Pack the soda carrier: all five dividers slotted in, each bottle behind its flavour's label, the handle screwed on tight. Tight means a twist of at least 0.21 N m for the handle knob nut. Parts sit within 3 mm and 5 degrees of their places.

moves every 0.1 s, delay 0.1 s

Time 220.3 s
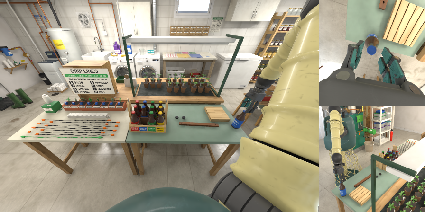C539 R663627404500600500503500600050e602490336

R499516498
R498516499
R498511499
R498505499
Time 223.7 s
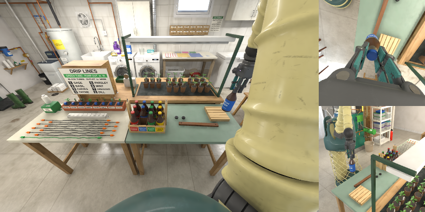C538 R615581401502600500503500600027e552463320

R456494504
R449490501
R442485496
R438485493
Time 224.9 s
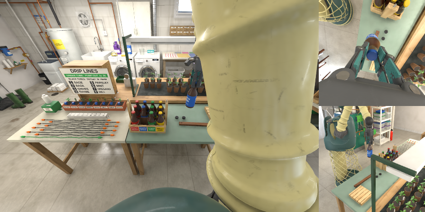C538 R544573399501600500503500600027e505462298

R447495498e487499482
R444493498e495497483
R444490498e507493485
R444489499e506494487
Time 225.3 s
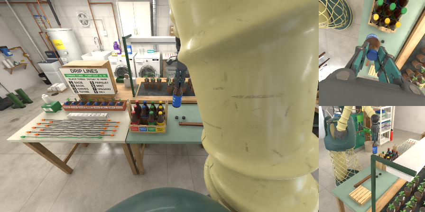C538 R523571398501600499503500600027e501461291

R445490499e504496490
R444492500e500498494
R444495500e500500498
R444503500e497502503
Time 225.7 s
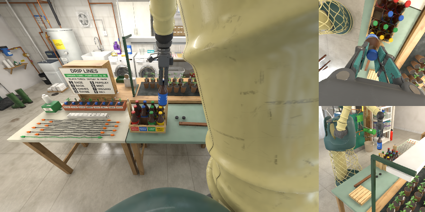C538 R496568397501600500503500600027e500461288

R447511501e498503509
R453523500e500504516
R458533500e505505523
R468542500e500509527
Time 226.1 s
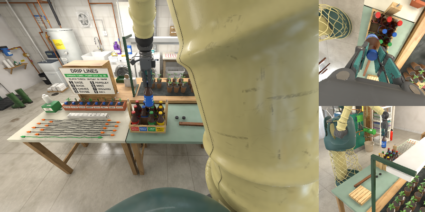C538 R477576397501600500503500600027e499463294

R478547500e491513525
R486550499e487515524
R492547499e489514523
R497537499e492511519
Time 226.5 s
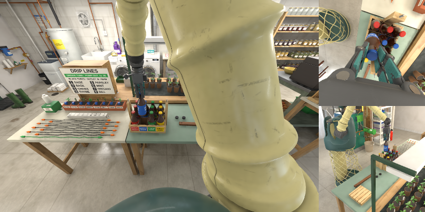C538 R468597397501600500503500600027e494469304

R501525499e496508514
R501513500e499505509
R500505500
R500500500
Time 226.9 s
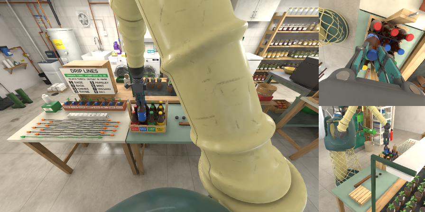C538 R467607397500600500503500600027e492472309

hold
hold
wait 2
R501498500
hold
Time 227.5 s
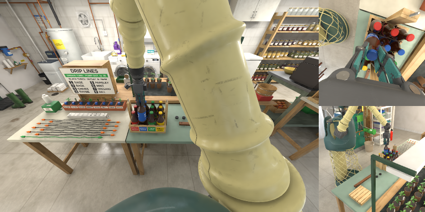C538 R468607397500600500503500600027e492472309

R501498500
hold
hold
R500500500500500499500
R501502500501500498500
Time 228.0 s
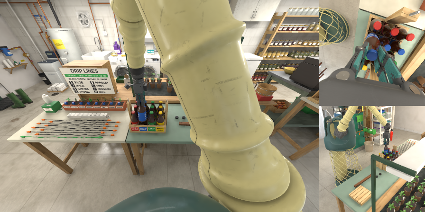C538 R468608398501600500503500600027e492472309

R501505500
R500508499
R500513499
R500520500
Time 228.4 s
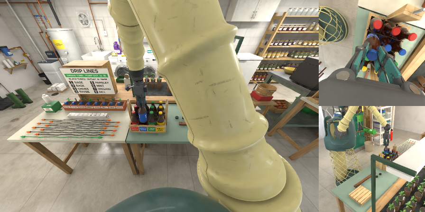C538 R468612398502600501503499600027e490474310

R500531500
R500539499
R500537499
R500526499499500500500
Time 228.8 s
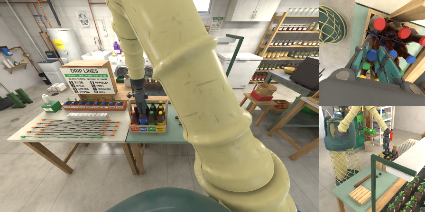C539 R468628398502600501503499600027e486480318

R500512499
hold
hold
hold
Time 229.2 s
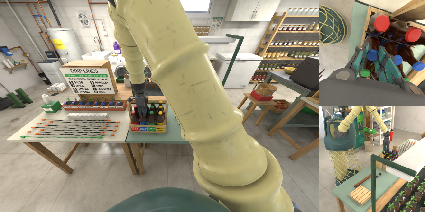C538 R468631398502600500503500600027e486482321

hold
R500500499
R501501499
R501501499
R500502500500500500515
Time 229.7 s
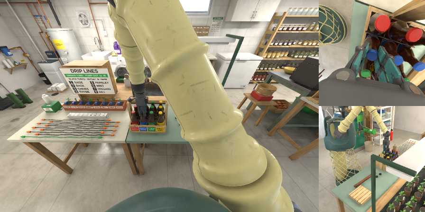C538 R468632397502600500503500600027e486483322

R500502500500500500514
hold
R500500499
hold
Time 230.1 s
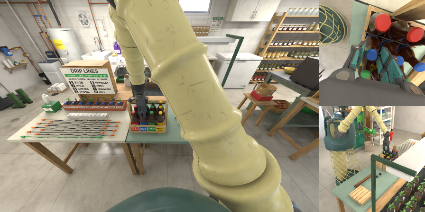C538 R468633397502600500503500600041e485483322

hold
hold
R500488500
R502475500
R512465498e516480483
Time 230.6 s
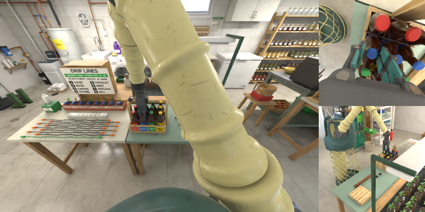C538 R469626397502600500503500600041e487481319

R525464495
R538473495
R547486494500501500500
R550498493
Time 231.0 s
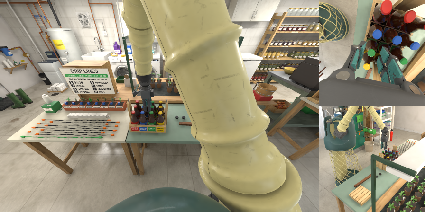C538 R484616396502600500504500600041e498471314

R551505492
R551509492
R550512493500500500505
R550515496e533498516
